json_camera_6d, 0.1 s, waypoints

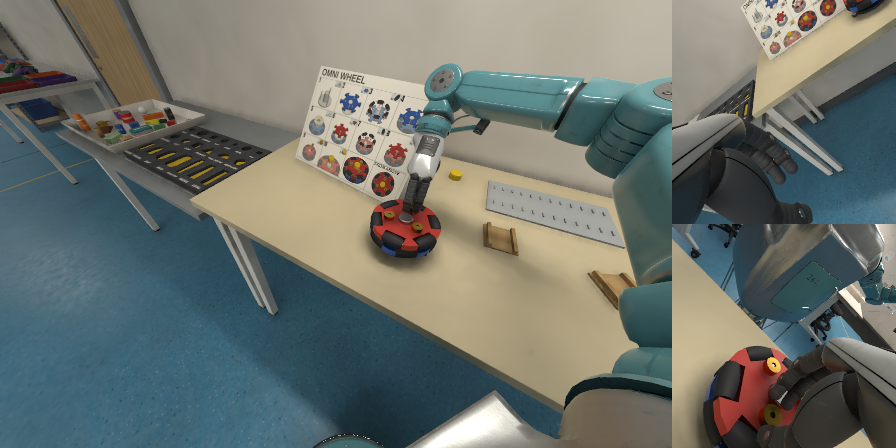R 171 -47 490, -3 74 68, -48 58 -65, 26, tips 15 26 124, 24 68 125, 7 68 125. L -427 160 167, 0 72 70, -22 68 -70, 31, tips 15 -24 125, 24 -70 126, 6 -70 125. Base. Head -23 44. Camera 403, 0 -72 -70
{"right": {"position": [0.171, -0.047, 0.490], "rotation": [0.875, 0.344, -0.341, -0.484, 0.583, -0.653], "gripper": 0.026, "thumb": [0.015, 0.026, 0.124], "index": [0.024, 0.068, 0.125], "middle": [0.007, 0.068, 0.125]}, "left": {"position": [-0.427, 0.160, 0.167], "rotation": [0.975, 0.155, -0.157, -0.220, 0.681, -0.699], "gripper": 0.031, "thumb": [0.015, -0.024, 0.125], "index": [0.024, -0.070, 0.126], "middle": [0.006, -0.070, 0.125]}, "base": [0.000, 0.000, 0.000], "head": [-0.394, 0.773]}

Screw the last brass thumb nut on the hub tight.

{"right": {"position": [0.172, -0.047, 0.490], "rotation": [0.974, 0.157, -0.162, -0.226, 0.655, -0.721], "gripper": 0.026, "thumb": [0.016, 0.026, 0.124], "index": [0.024, 0.067, 0.125], "middle": [0.006, 0.067, 0.125]}, "left": {"position": [-0.428, 0.160, 0.167], "rotation": [0.976, 0.154, -0.155, -0.218, 0.682, -0.698], "gripper": 0.032, "thumb": [0.015, -0.024, 0.125], "index": [0.024, -0.070, 0.126], "middle": [0.006, -0.069, 0.125]}, "base": [0.000, 0.000, 0.000], "head": [-0.391, 0.773]}
